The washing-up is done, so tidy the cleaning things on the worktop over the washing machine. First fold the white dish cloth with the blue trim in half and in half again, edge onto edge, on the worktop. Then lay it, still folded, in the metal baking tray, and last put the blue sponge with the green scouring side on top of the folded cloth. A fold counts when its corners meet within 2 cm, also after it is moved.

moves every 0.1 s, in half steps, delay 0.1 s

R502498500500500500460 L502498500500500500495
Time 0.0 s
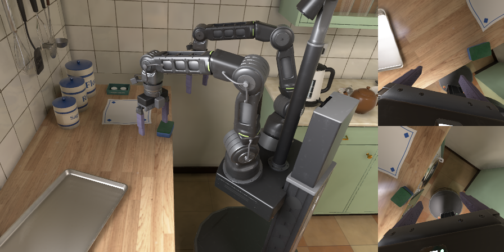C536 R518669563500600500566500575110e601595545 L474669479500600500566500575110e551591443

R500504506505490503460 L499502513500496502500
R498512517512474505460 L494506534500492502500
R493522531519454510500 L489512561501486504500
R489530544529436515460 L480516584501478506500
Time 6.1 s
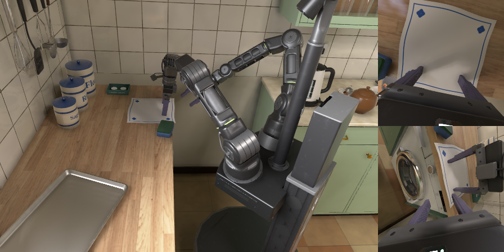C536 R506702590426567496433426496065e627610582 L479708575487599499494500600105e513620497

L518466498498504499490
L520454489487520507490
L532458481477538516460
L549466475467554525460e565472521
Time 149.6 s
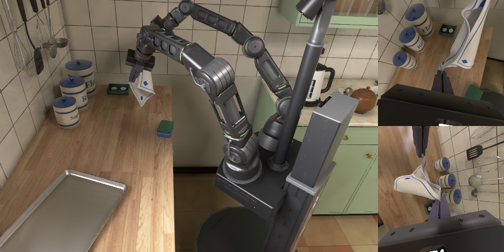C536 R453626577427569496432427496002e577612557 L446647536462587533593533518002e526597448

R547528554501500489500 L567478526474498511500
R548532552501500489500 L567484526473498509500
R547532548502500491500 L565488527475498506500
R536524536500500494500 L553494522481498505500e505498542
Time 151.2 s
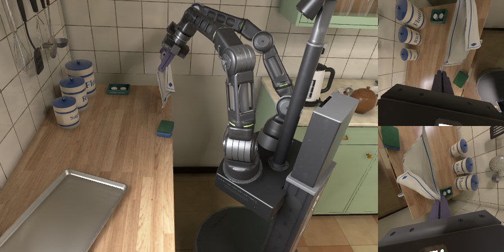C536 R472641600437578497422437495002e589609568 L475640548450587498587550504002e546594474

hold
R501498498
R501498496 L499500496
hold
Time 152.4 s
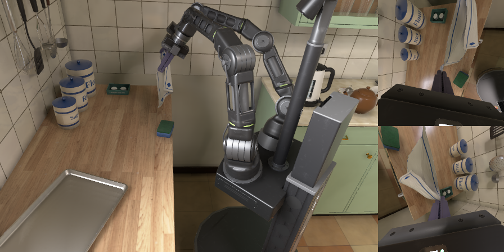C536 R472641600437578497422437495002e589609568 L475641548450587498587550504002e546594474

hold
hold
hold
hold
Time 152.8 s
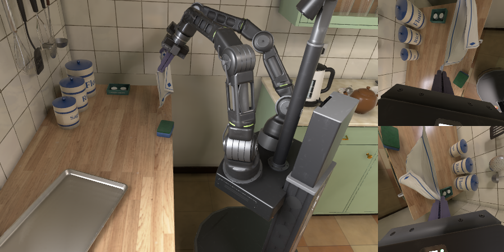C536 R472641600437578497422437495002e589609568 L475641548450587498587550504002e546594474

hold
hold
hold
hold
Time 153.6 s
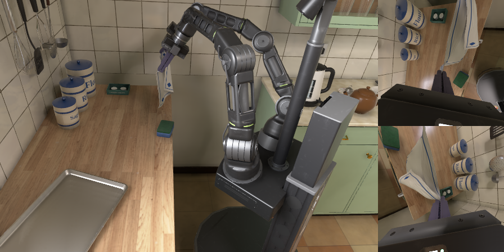C536 R472641600437578497422437495002e589609568 L475641548450587498587550504002e546594474

hold
hold
hold
hold
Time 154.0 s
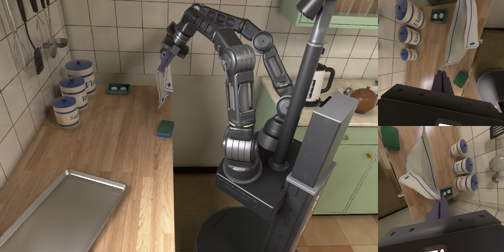C536 R472641600437578497422437495002e589609568 L475641548450587498587550504002e546594474

hold
hold
hold
hold
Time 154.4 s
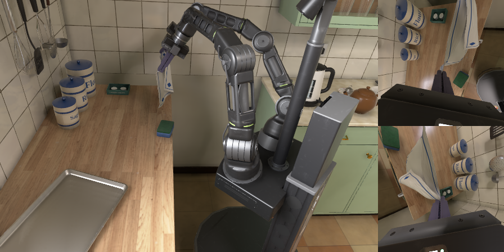C536 R472641600437578497422437495002e589609568 L475641548450587498587550504002e546594474

hold
hold
hold
hold
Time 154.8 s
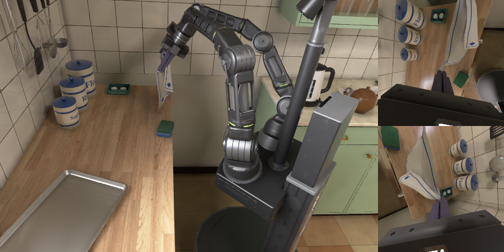C536 R472641600437578497422437495002e589609568 L475641548450587498587550504002e546594474

hold
hold
R508500500494492516500e536488512 L510498498499500502500
R515502500486484534500e573482527 L516500498499500504500
R523500500481478546500 L523500500500500506500
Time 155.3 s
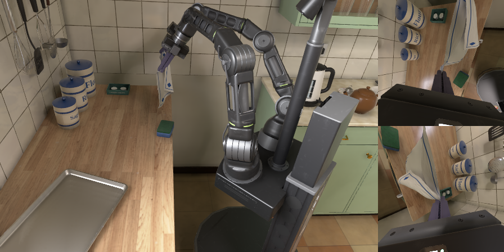C536 R472641600434575494425434495002e592608569 L475641548450586497586550504002e546593474

R523500500480476551500 L523500500
R523502500480474552500 L521500501501500504500
R520504499480474552500 L520500499501500504500
R516502498484480543500e542566578 L518500498499498504500
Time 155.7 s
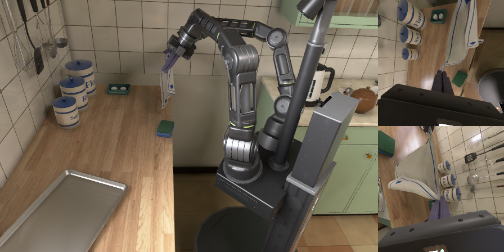C536 R477642600415546472454411495002e609609578 L480641548447584497584553504002e548593472

R512498499488486532500e543588586 L512500499
R513494503490488527500e537602579 L510500499500500502500
R513494501490488527500e526610570 L512500497501500504500
R514496497488484532500e515638566 L514500497
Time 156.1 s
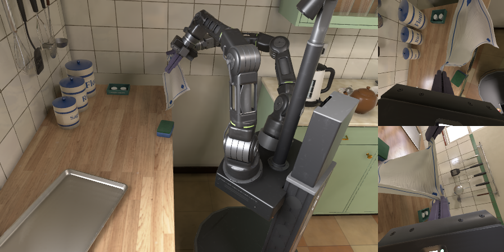C536 R480643600411519458479402500002e618626595 L483641549445583497583555504002e549592471

R516496496485480539500e498672558 L516500498499500504500
R517498502484480543500e479688538 L516500498499500504500e516498500
R517498502484482541500e462672514 L516500498499500504500e519498501
R514500498488486532500e458628496 L514500498e515498502
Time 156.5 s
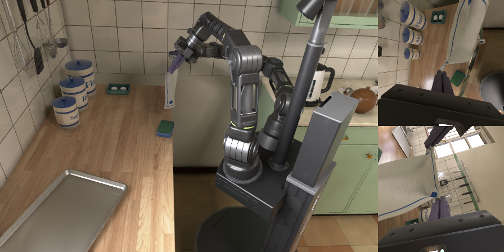C536 R483642601416491447506400508002e618660607 L486642549442581497581558504002e551592470

R505502497494492516500e473564492
R500500494
hold
hold
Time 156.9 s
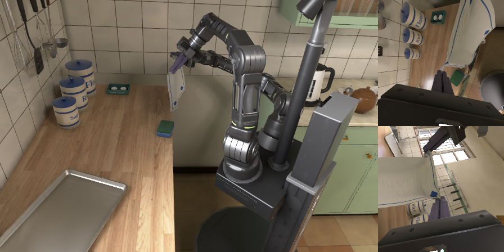C536 R485643601422476442519403515002e613677606 L488642549441581496581559504002e553592471

hold
hold
hold
R499498494
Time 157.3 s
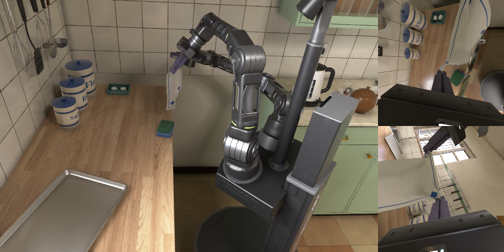C536 R485643601422476442519403515002e613677606 L488642549441581496581559504002e553592471

hold
L499500496
hold
L501498496
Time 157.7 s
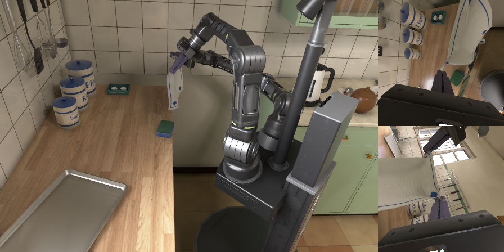C536 R485643601422476442519403515002e613677606 L488642549441581496581559504002e553592471

hold
hold
hold
hold
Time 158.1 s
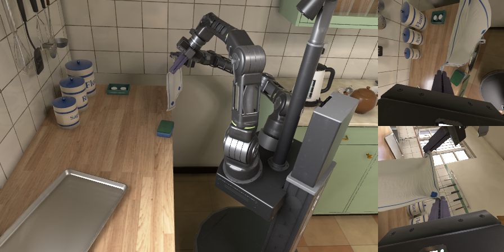C536 R485643601422476442519403515002e613677606 L488642549441581496581559504002e553592470

hold
hold
hold
hold
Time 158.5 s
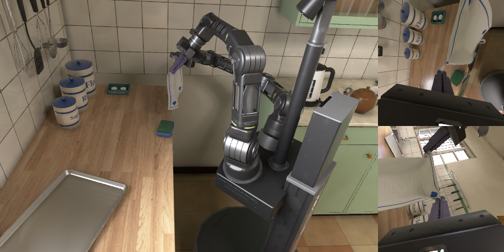C536 R485643601422476442519403515002e613677606 L488642549441581496581559504002e553592470

hold
hold
hold
hold
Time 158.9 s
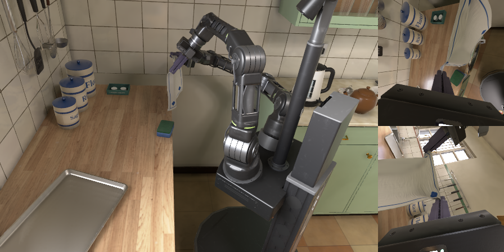C536 R485643601422476442519403515002e613677606 L488642549441581496581559504002e553592470

hold
hold
hold
hold
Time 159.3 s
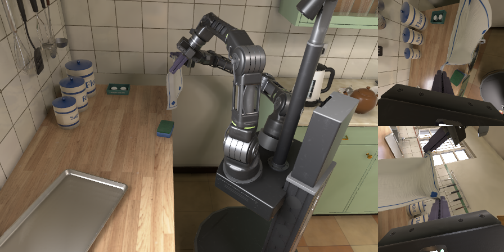C536 R485643601422476442519403515002e613677606 L488642549441581496581559504002e553592470

hold
hold
hold
hold
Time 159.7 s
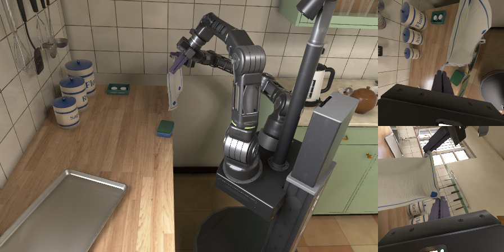C536 R485643601422476442519403515002e613677606 L488642549441581496581559504002e553592470

hold
hold
hold
hold
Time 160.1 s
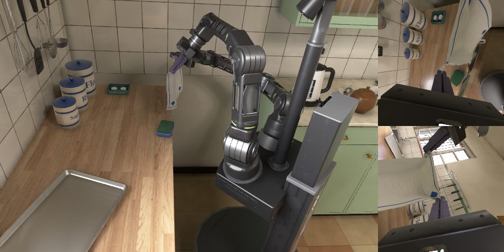C536 R485643601422476442519403515002e613677606 L488642549441581496581559504002e553592470

hold
hold
hold
hold
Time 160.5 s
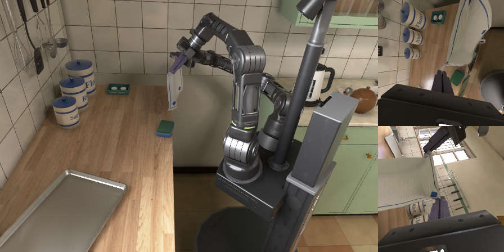C536 R485643601422476442519403515002e613677606 L488642549441581496581559504002e553592470

R514516497501502498500e514522498 L514516497501500506500
R528534497501504498500e531538498 L528534497501500512500
R535550499503504497500e535552493 L534552497501500512500
R527562499505504495500e528556489 L528564497501500510500
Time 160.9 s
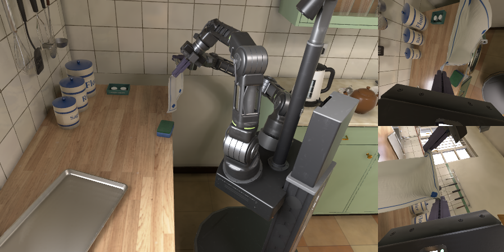C536 R488648601421477444518403513002e617681606 L491647549437577497577563504002e555592469

R498568499505504495500e500554485 L501568496501500504500
R467562494505504495500e473544484 L474564494501502496500
R442550492506506490500e459516492 L450554492501500487500
R430536491507506488500 L440540492502500483500
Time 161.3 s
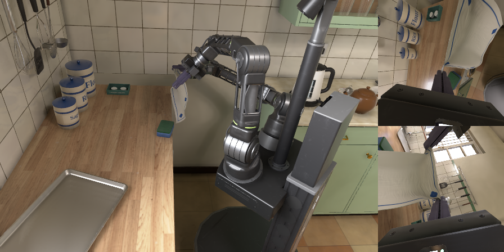C536 R484663601417484446513401509002e615693603 L488663548437578497578563504002e555592471

R426528492509508487500 L436530493501500481500
R424526493509508487500 L433528494502502483500
R426528494509508485500 L434534494502502485500
R430534493510510483500 L436538492502500485500
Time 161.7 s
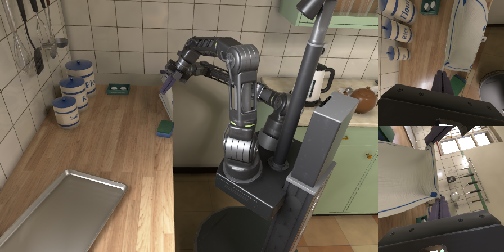C536 R467670600414496449503400502002e603687602 L473671548448586497585552504002e547594476

R434542492513510478500 L440544492503500487500
R438550493514510474500 L443550494503500489500
R443552496514510474500 L445552493501500489500
R445552495514510474500 L449552494501502487500
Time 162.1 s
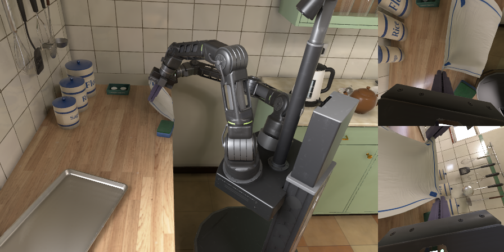C536 R454679599412513455488401495002e595680601 L461680547456590498590544505002e541596481

R453548495512508474500 L458548496501500489500
R464544495513506476500 L466544496501500489500
R470542497511506477500 L472542497502500491500
R470542497511506477500 L474542494502500491500
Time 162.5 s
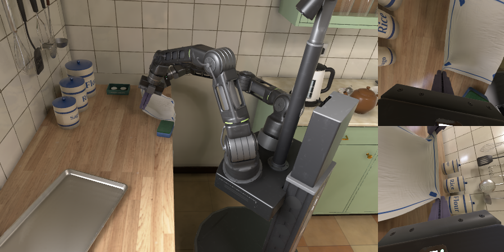C536 R444692598414535462467406487002e582670596 L451692546465594498593535505002e531603488

R472542497511506477500 L474542496501500489500
R472542497511506477500 L474542496501500489500
R474540496509506479500 L479538497502500491500
R480532495508504483500 L483532496502500493500
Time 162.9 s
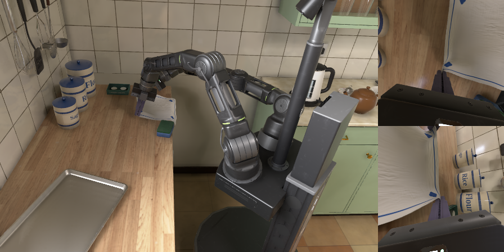C536 R438700598420550467453413482002e573667589 L446701546471596498596529506002e525607491

R491516498506504490500 L491516496501500496500
R500504498 L498504499
hold
L504498499
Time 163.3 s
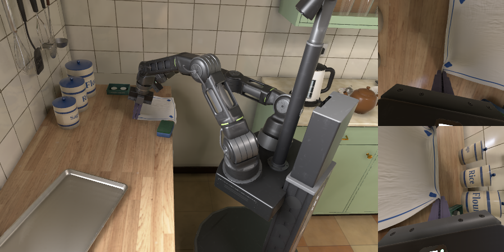C536 R436703598422556471447417481002e566666582 L444704546474597499596526506002e521610492

hold
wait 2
R504498499 L502496500
R506498500 L502496501
hold
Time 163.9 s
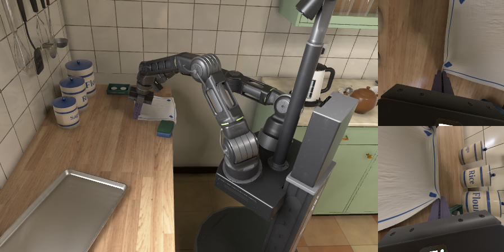C536 R436704598422556471448417481002e566666582 L444704546474597499596526506002e521610492

hold
hold
R503498497500500500513 L501498498500500500513
hold
hold
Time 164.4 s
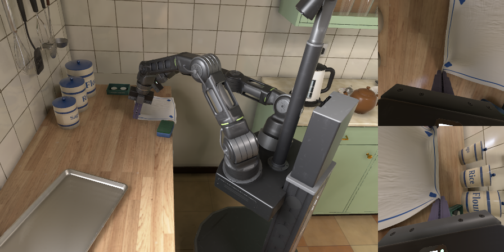C536 R436704598422556471448417481002e566666583 L444704546474597499596526506002e521610492

hold
hold
hold
L502498500500500500515
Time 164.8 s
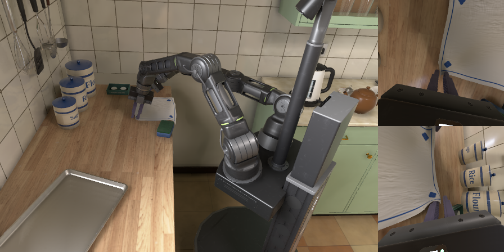C536 R436704598422556471448417481015e566666583 L444704546474597499596526506015e521610492

R500494498 L498496499
R499490496 L491496498
R499492494 L487496497
R502494500 L485494498
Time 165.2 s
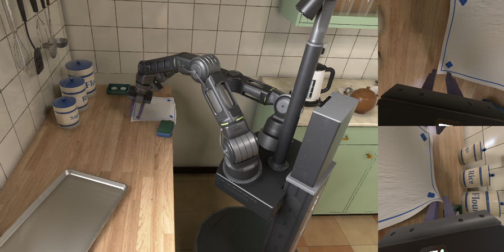C536 R435702598422556471447417481015e565665581 L442703546474597499596526506030e520611493

R509496512 L481492497500500502500
R518496529500500500515 L477490498501502504500
R525494533 L474484496500500506500
R531486531 L476478496500500506500
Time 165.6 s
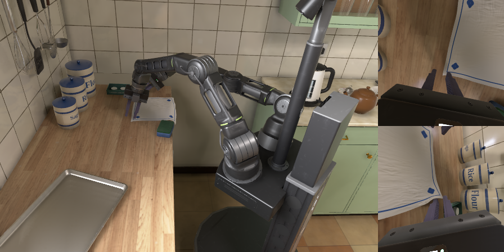C536 R437702602422556471447417481015e564665580 L438702546472596499596528505030e519612493

R542470527 L485464500500500506500
R551456514502500500540 L498452500500500506530
R563458503500504502539 L526456506501500510500e537474499
R568468493500508502500e603472565 L552468511500500516500e559464497
